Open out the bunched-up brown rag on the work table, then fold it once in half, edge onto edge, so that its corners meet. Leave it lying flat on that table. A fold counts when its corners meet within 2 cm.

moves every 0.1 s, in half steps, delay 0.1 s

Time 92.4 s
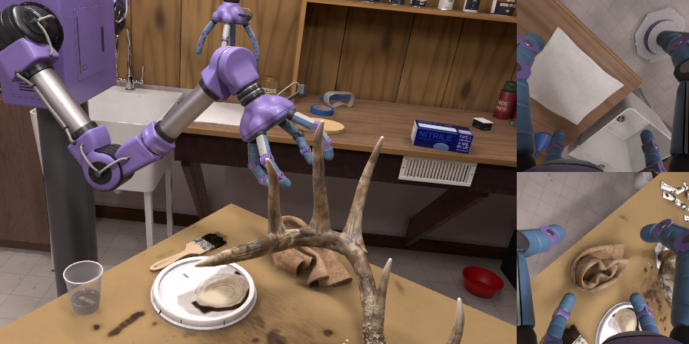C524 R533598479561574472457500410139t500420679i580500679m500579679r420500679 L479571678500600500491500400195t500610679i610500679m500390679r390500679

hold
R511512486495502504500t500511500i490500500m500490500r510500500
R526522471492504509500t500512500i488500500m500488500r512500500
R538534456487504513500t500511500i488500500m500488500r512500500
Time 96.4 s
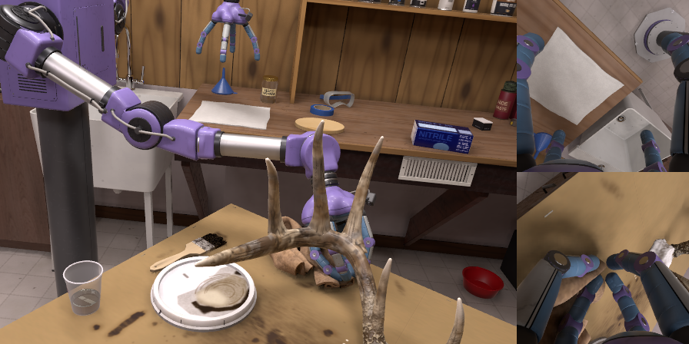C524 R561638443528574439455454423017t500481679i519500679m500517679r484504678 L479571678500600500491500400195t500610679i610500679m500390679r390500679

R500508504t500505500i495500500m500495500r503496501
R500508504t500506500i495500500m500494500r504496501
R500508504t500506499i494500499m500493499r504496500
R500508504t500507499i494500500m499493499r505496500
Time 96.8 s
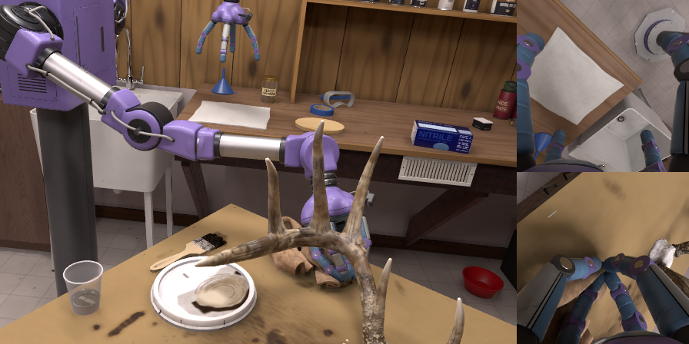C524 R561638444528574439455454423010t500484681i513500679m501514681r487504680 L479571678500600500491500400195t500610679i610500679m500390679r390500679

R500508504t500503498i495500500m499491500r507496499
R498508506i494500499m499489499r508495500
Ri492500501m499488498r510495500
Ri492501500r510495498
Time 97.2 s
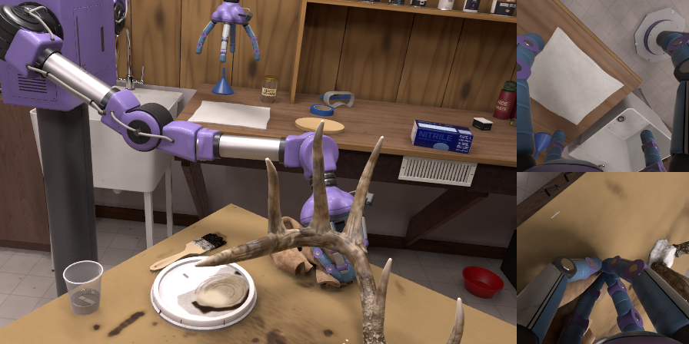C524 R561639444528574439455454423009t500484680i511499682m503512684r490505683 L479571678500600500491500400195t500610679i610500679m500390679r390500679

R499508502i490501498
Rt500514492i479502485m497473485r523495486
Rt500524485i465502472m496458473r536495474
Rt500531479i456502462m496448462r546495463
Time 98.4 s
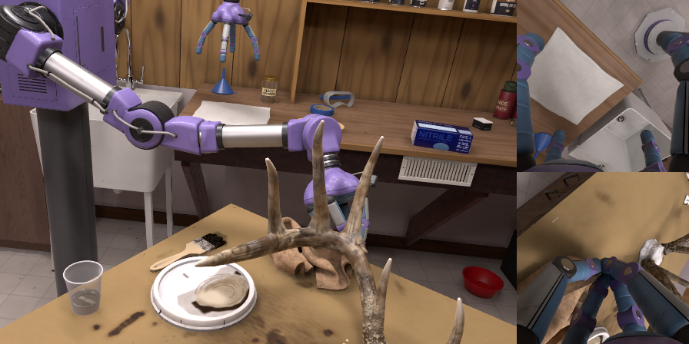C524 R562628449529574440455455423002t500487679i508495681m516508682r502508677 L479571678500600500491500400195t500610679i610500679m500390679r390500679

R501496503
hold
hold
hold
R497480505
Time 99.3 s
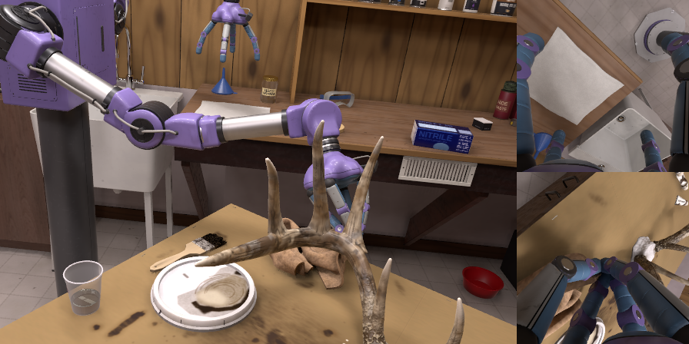C524 R560616452529574439455455423002t500487679i508495681m516508682r502508677 L479571678500600500491500400195t500610679i610500679m500390679r390500679

R484404525
R486404525
R488404523
R491400518
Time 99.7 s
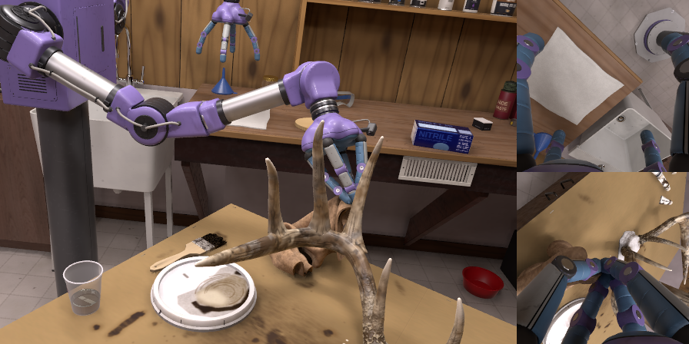C524 R557596458529574440455455423002t500487679i508495681m516508682r502508677 L480571678500600500491500400195t500610679i610500679m500390679r390500679

R492398512
R496398507
R498398506
R500398504
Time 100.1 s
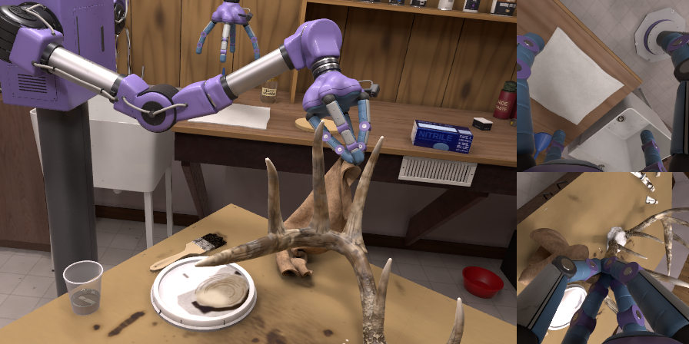C524 R556575460529574439455455423002t500487679i508495681m516508682r502508677 L479571678500600500491500400195t500610679i610500679m500390679r390500679

R498398503
R498400503
R497400505
R497402505
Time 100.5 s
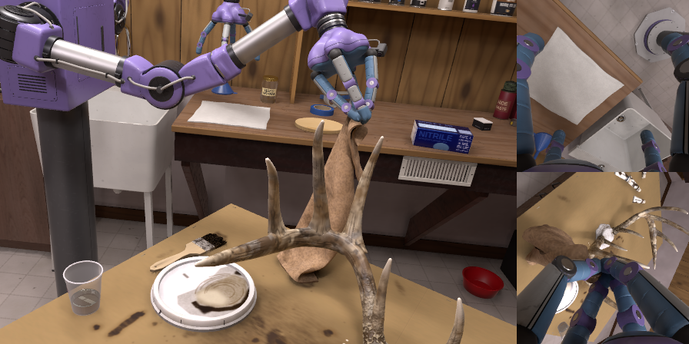C524 R555553461528574439455455423002t500487679i508495681m516508682r502508677 L479571678500600500491500400195t500610679i610500679m500390679r390500679

R498408503
R500426504
R499448502
R500474500
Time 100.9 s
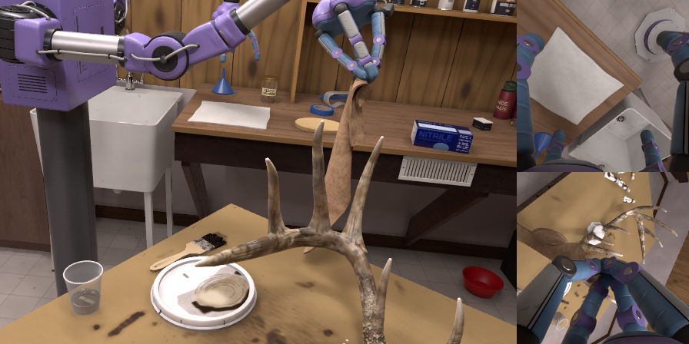C524 R555535462528574439455455423002t500487679i508495681m516508682r502508677 L479571678500600500491500400195t500610679i610500679m500390679r390500679

hold
R500500500
hold
hold
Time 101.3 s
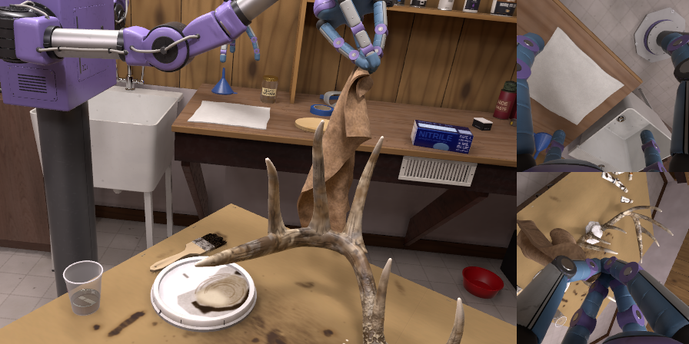C524 R555533462528574439455455423002t500487679i508495681m516508682r502508677 L480571678500600500491500400195t500610679i610500679m500390679r390500679

hold
hold
hold
hold
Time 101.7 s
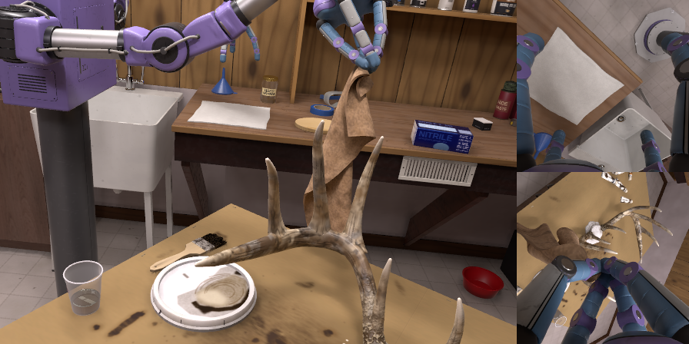C524 R555533462528574439455455423002t500487679i508495681m516508682r502508677 L479571678500600500491500400195t500610679i610500679m500390679r390500679

hold
hold
hold
hold
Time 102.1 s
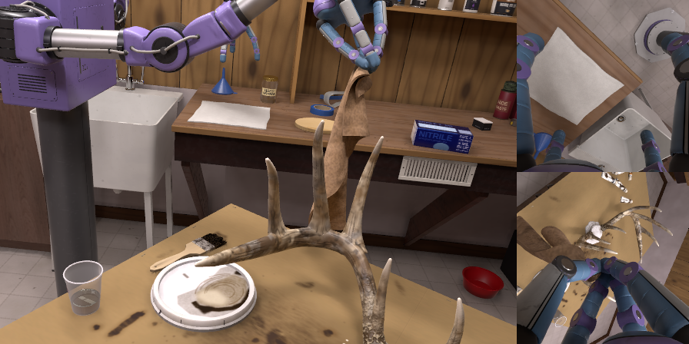C524 R555533462528574439455455423002t500487679i508495681m516508682r502508677 L479571678500600500491500400195t500610679i610500679m500390679r390500679

hold
hold
hold
hold
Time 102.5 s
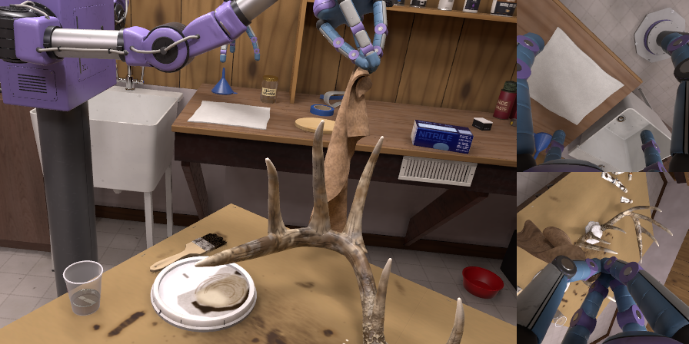C524 R555533462528574439455455423002t500487679i508495681m516508682r502508677 L479571678500600500491500400195t500610679i610500679m500390679r390500679

hold
hold
hold
hold
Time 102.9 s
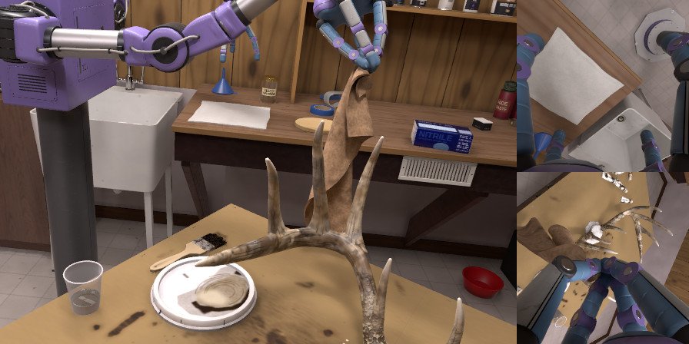C524 R555533462528574439455455423002t500487679i508495681m516508682r502508677 L479571678500600500491500400195t500610679i610500679m500390679r390500679

hold
hold
hold
hold
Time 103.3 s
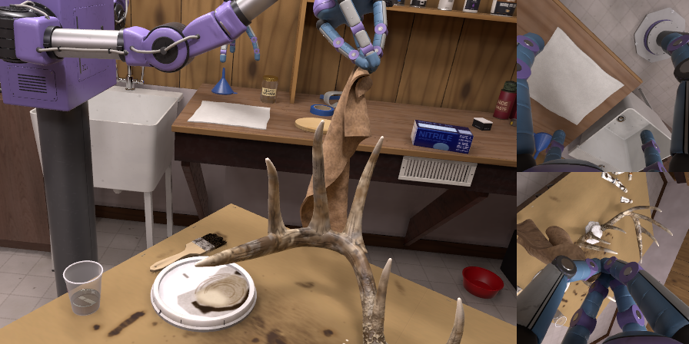C524 R555533462528574439455455423002t500487679i508495681m516508682r502508677 L479571678500600500491500400195t500610679i610500679m500390679r390500679

hold
hold
hold
hold
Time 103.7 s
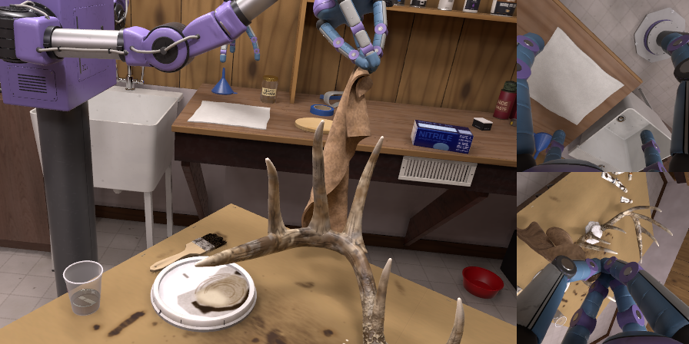C524 R555533462528574439455455423002t500487679i508495681m516508682r502508677 L479571678500600500491500400195t500610679i610500679m500390679r390500679

hold
hold
hold
hold
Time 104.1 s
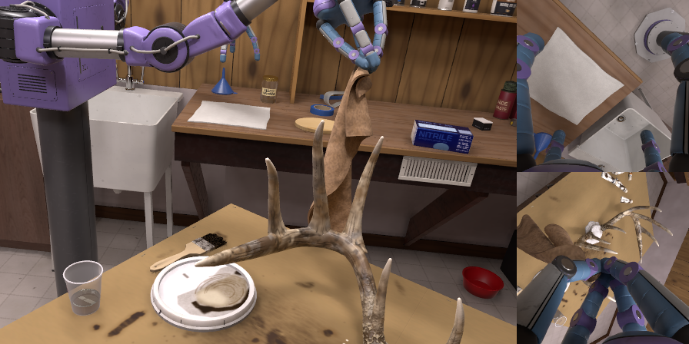C524 R555533462528574439455455423002t500487679i508495681m516508682r502508677 L479571678500600500491500400195t500610679i610500679m500390679r390500679

hold
hold
hold
hold
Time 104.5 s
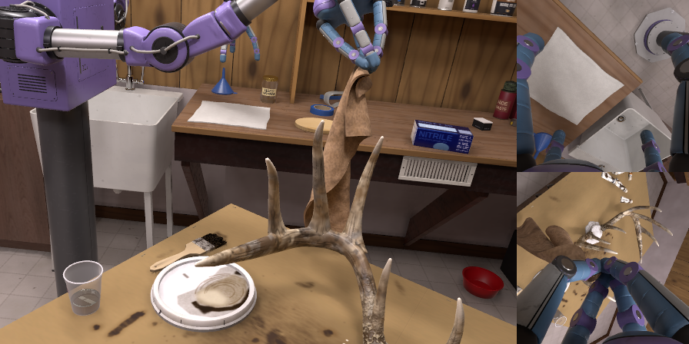C524 R555533462528574439455455423002t500487679i508495681m516508682r502508677 L479571678500600500491500400195t500610679i610500679m500390679r390500679

hold
hold
hold
hold
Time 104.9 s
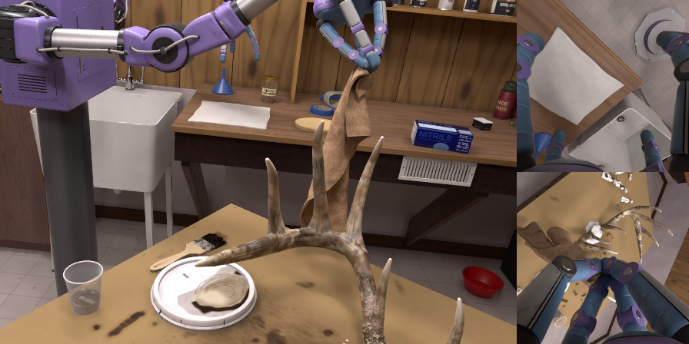C524 R555533462528574439455455423002t500487679i508495681m516508682r502508677 L479571678500600500491500400195t500610679i610500679m500390679r390500679

hold
hold
hold
hold
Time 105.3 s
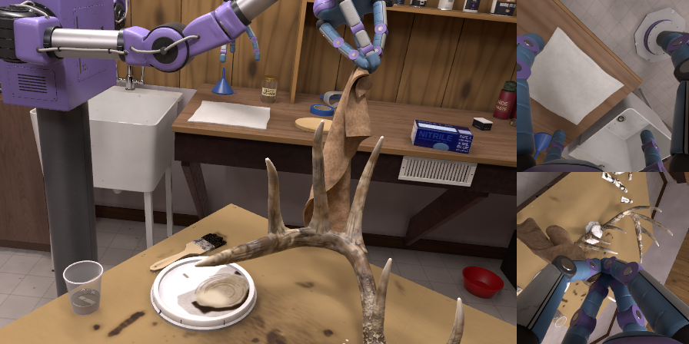C524 R555533462528574439455455423002t500487679i508495681m516508682r502508677 L479571678500600500491500400195t500610679i610500679m500390679r390500679

hold
hold
hold
hold
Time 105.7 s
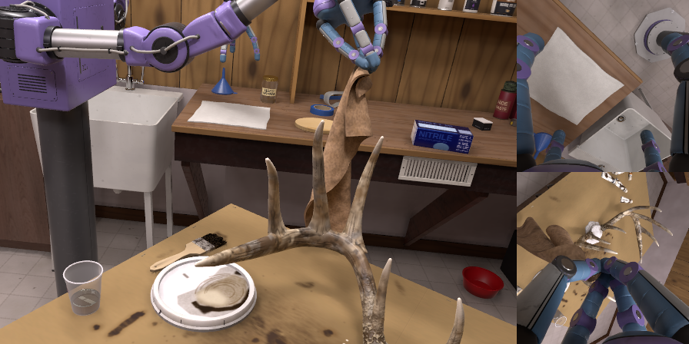C524 R555533462528574439455455423002t500487679i508495681m516508682r502508677 L479571678500600500491500400195t500610679i610500679m500390679r390500679

hold
hold
hold
hold
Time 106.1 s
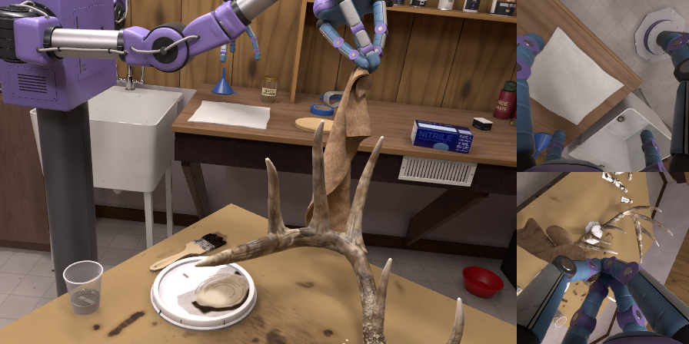C524 R555533462528574439455455423002t500487679i508495681m516508682r502508677 L479571678500600500491500400195t500610679i610500679m500390679r390500679

hold
hold
hold
hold
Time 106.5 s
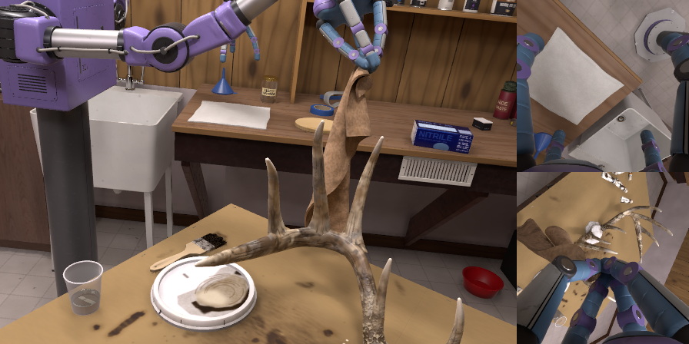C524 R555533462528574439455455423002t500487679i508495681m516508682r502508677 L479571678500600500491500400195t500610679i610500679m500390679r390500679

hold
hold
hold
hold
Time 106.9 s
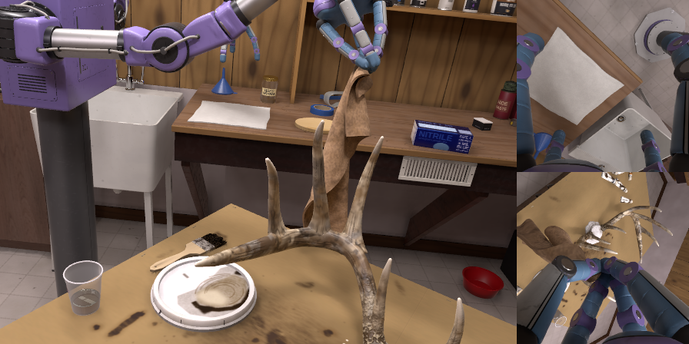C524 R555533462528574439455455423002t500487679i508495681m516508682r502508677 L479571678500600500491500400195t500610679i610500679m500390679r390500679

hold
hold
hold
hold
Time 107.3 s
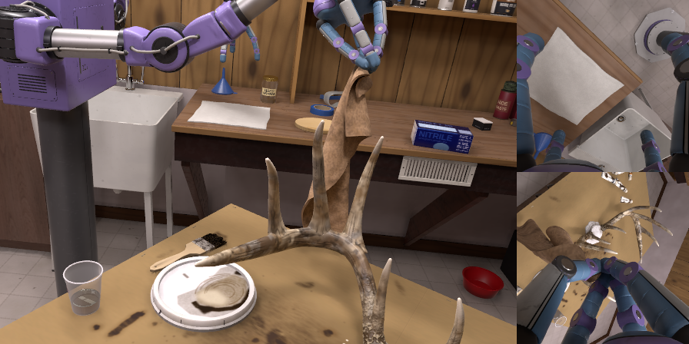C524 R555533462528574439455455423002t500487679i508495681m516508682r502508677 L479571678500600500491500400195t500610679i610500679m500390679r390500679

hold
hold
hold
hold
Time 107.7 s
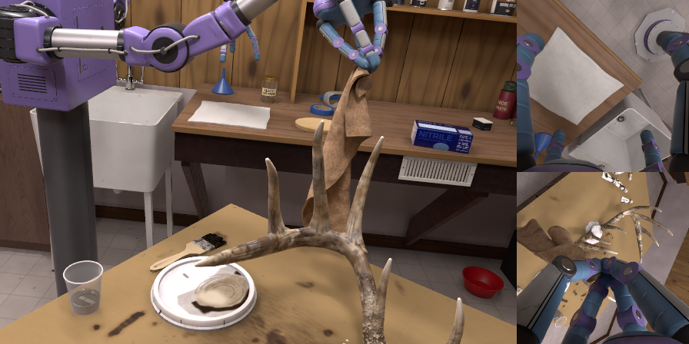C524 R555533462528574439455455423002t500487679i508495681m516508682r502508677 L479571678500600500491500400195t500610679i610500679m500390679r390500679

hold
hold
hold
hold
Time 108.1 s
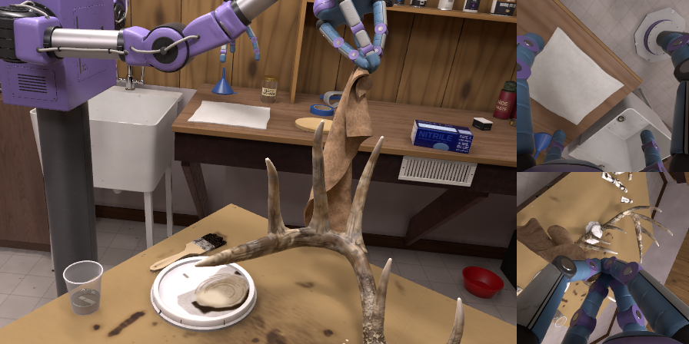C524 R555533462528574439455455423002t500487679i508495681m516508682r502508677 L479571678500600500491500400195t500610679i610500679m500390679r390500679

hold
hold
hold
R505514484502496504500
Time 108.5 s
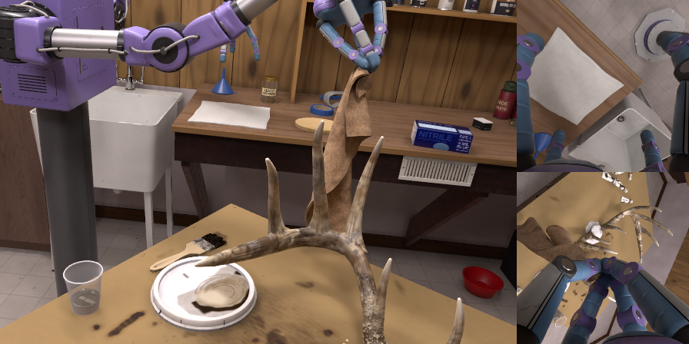C524 R555533462528574439455455423002t500487679i508495681m516508682r502508677 L479571678500600500491500400195t500610679i610500679m500390679r390500679

R512530467507490507500
R513550454512486508500
R510562454512484508500
R495574475508486505500
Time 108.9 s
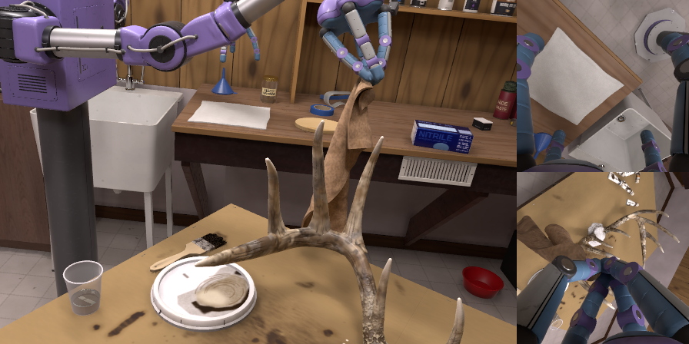C524 R557541455529579446463457418002t500487679i508495681m516508682r502508677 L479571678500600500490500400195t500610679i610500679m500390679r390500679

R479580499503492502500
R467582514
R463580521
R458578525
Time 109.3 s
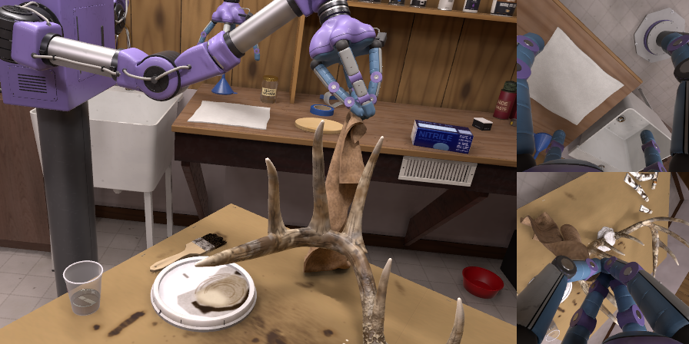C524 R552558455531581449468459415002t500487679i508495681m516508682r502508677 L480571678500600500491500400195t500610679i610500679m500390679r390500679

R455574528501498503500
R453570532
R452568533502498501500
R450568537
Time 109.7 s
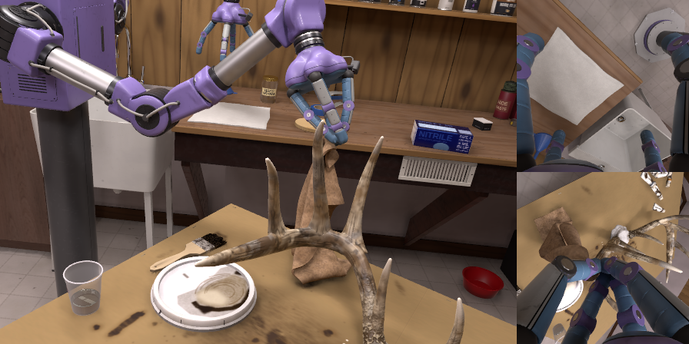C524 R543574461532581450470458414002t500487679i508495681m516508682r502508677 L479571678500600500491500400195t500610679i610500679m500390679r390500679

R448568536501498503500
R448568536501498503500
R448566536
R448566536502498501500
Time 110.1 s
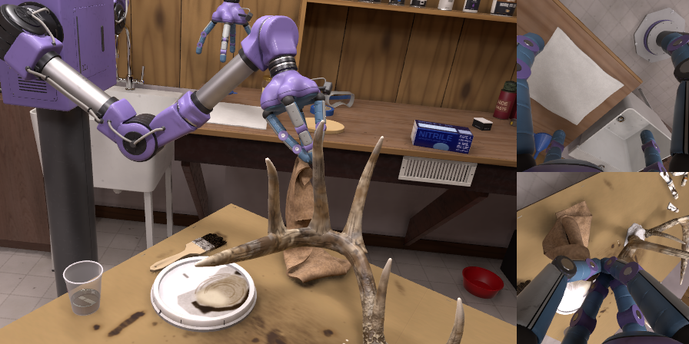C524 R532588469533581451472459413002t500487679i508495681m516508682r502508677 L480571678500600500491500400195t500610679i610500679m500390679r390500679

R450566537
R450566537501498503500
R449566538501498503500
R447562537503496502500
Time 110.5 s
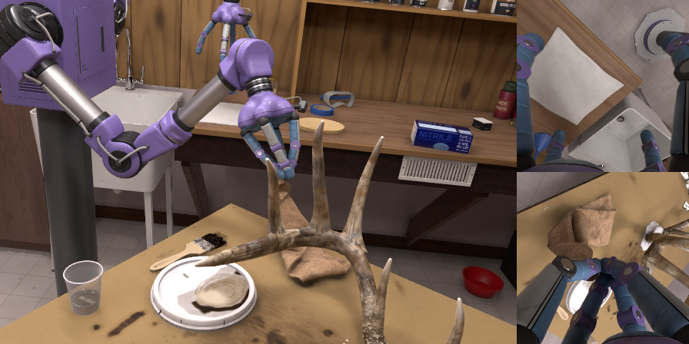C524 R521602477534581452474459413002t500487679i508495681m516508682r502508677 L480571678500600500491500400195t500610679i610500679m500390679r390500679

R448558536508496503500
R448554536512494503500
R447552537515494503500
R446550536515494503500
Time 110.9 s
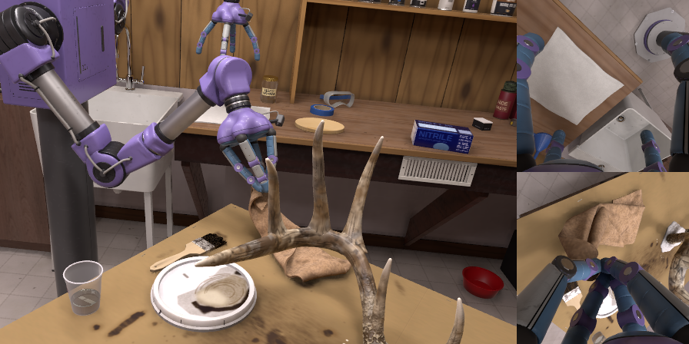C524 R510614484535584458478464409001t500487679i508495681m516508682r502508677 L480571678500600500491500400195t500610679i610500679m500390679r390500679

R447548535515494503500
R448548536517492504500
R447548537517492504500
R448548536517490504500
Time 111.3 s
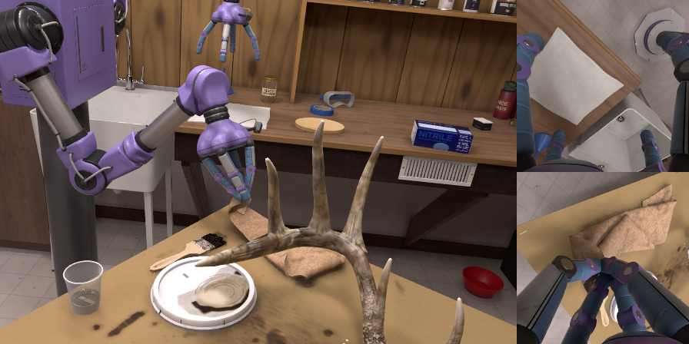C524 R499624492536588469484473405001t500487679i508495681m516508682r502508677 L479571678500600500491500400195t500610679i610500679m500390679r390500679

R454546534514486504500
R464536527511484505500
R473528520508482503500
R481518514504482500500
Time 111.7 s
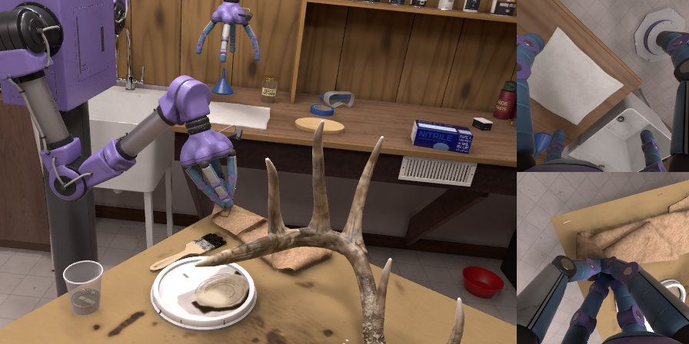C524 R490633499537591480494481402001t500487679i508495681m516508682r502508677 L479571678500600500491500400195t500610679i610500679m500390679r390500679

R488514511503482502500
R493510507502484501500
R494508506502484501500
R494508506502484501500
